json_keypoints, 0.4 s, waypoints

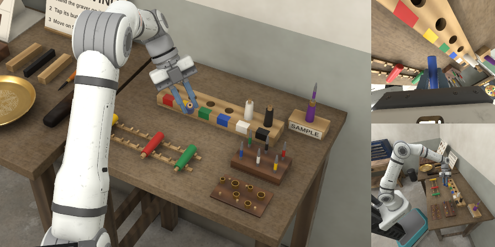R 526 -270 86, -43 -37 -83, 23 -93 29, 20. Base. Camera -566 -135 1039, 73 -8 -68, -12 -99 -1
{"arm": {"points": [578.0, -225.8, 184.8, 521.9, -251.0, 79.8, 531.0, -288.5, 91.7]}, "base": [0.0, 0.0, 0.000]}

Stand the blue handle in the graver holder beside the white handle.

{"arm": {"points": [616.2, -268.6, 158.4, 534.2, -322.8, 87.6, 553.3, -348.5, 92.6]}}
